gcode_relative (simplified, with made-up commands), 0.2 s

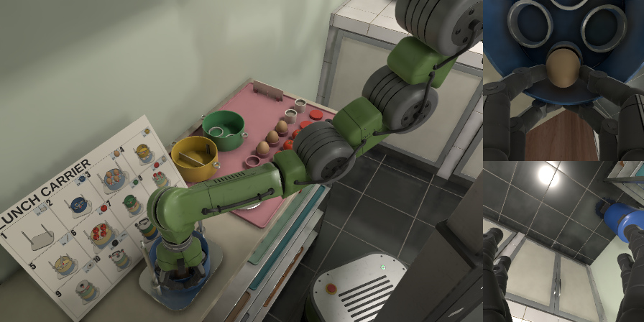R 408 -397 201, 0 0 -100, 42 91 0, 126, tips 18 -74 147, 18 74 147, -18 74 147, -18 -74 147. L 80 690 65, -3 5 -100, -14 -99 -5, 29, tips 18 21 147, 18 -23 147, -18 -7 142, -18 6 142. Base. Camera -333 711 859, 64 -26 -72, -37 -93 0

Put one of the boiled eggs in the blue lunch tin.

T2 G91 G1 X-0.4 Y-0.3 Z-3.1 A0.0 B0.0 C0.0 S14.3
